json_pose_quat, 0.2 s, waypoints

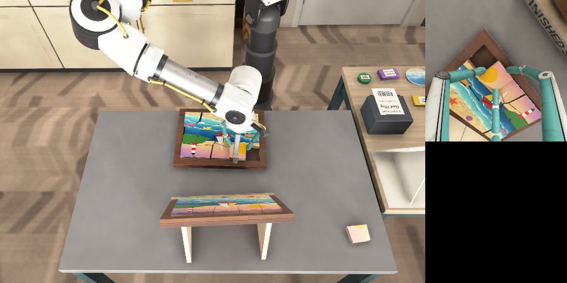R 328 -335 860, -1 0 -100, -26 -97 0, 51, tips 0 -31 199, 28 15 199, -29 15 199. Base. Camera 767 -687 1734, -48 29 -83, 53 85 -2
{"arm": {"position": [0.328, -0.335, 0.860], "rotation": [0.001, 0.991, -0.131, -0.002], "gripper": 0.051, "thumb": [0.000, -0.031, 0.199], "index": [0.028, 0.015, 0.199], "middle": [-0.029, 0.015, 0.199]}, "base": [0.000, 0.000, 0.000]}

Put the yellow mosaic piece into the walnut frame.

{"arm": {"position": [0.325, -0.335, 0.859], "rotation": [0.000, 0.991, -0.131, -0.002], "gripper": 0.036, "thumb": [0.000, -0.027, 0.198], "index": [0.021, 0.013, 0.198], "middle": [-0.022, 0.011, 0.198]}}
